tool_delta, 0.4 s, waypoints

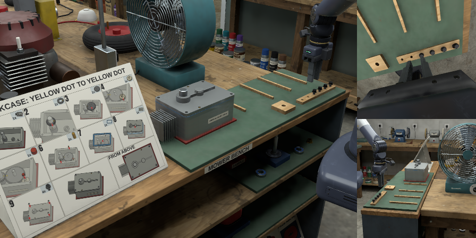R 478 561 1346, 0 100 0, 76 1 65, 24. Base. Camera 653, 0 48 88, 100 0 0

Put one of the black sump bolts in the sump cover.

R497515536499500500500 B500500500
